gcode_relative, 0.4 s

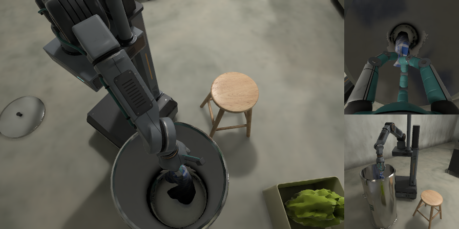R 212 641 868, -5 16 -99, 98 -18 -8, 7, tips 0 -19 147, 3 0 140, -6 12 144. Camera 328 764 1598, -31 -32 -90, -62 79 -7

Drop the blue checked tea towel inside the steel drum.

G91 G1 X0.0 Y0.0 Z0.0 A0.0 B0.0 C0.0 S60.0
M100 (thumb) 0.0 -4.5 -0.8
M100 (index) 1.1 0.2 -1.0
M100 (middle) -7.2 0.0 -0.3
